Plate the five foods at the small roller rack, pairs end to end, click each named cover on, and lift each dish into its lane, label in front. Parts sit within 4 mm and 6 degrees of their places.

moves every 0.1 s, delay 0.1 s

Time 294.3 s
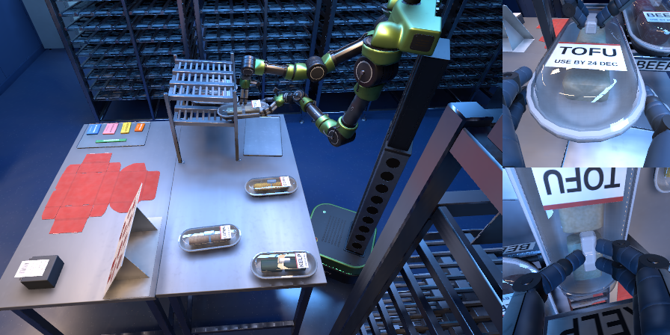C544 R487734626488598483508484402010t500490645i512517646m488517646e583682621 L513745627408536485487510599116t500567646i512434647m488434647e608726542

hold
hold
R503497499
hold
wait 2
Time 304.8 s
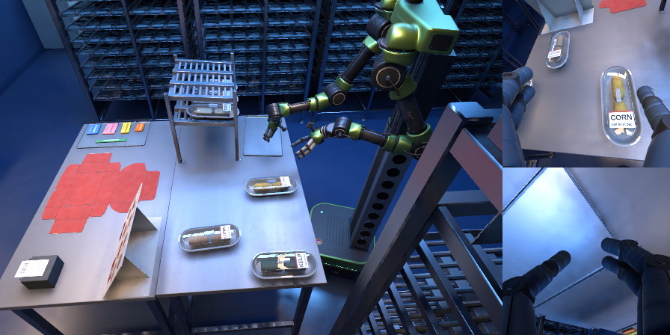C544 R526791612477597501451489414034t500474645i512525647m488525647e611718617 L557742529419551470486534593117t500568646i512434647m488434647e689709505

B497485577
B498484579
B498484580
B497484579
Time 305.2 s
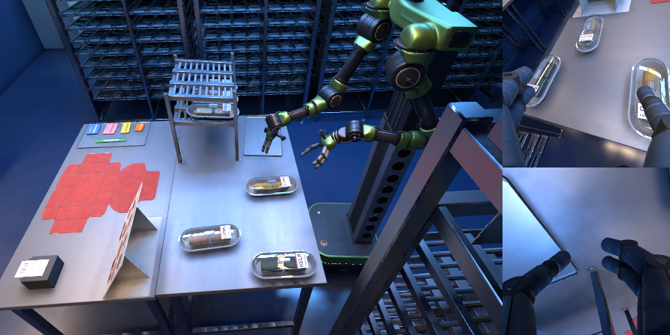C544 R522791586478597496472489405034t500474645i512525647m488525647e603718610 L572742512428551452465534587117t500568646i512434647m488434647e706709519

B497485577
B497485573
B498486568
B498488561
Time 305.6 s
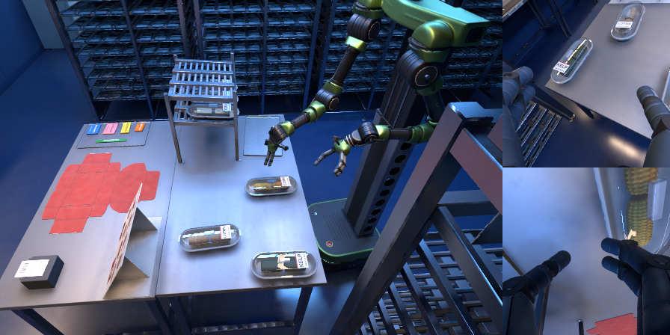C544 R525791557479597490497489401034t500474645i512525647m488525647e598718602 L592742498443551435444534576117t500568646i512434647m488434647e719709536

B498490553
B498491544
B498493534
B499496524
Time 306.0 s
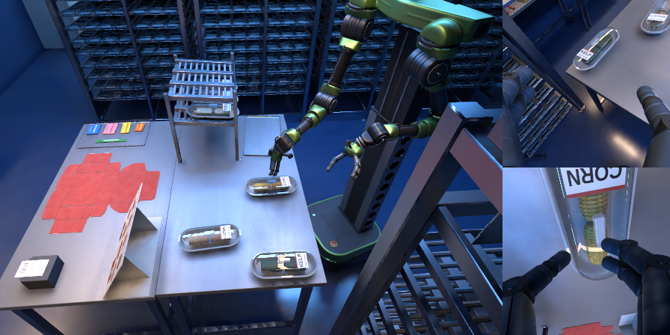C544 R529792542481597487510489401034t500474645i512525647m488525647e596718597 L604742493452551428435534568117t500568646i512434647m488434647e724709548

B499498514
hold
hold
hold
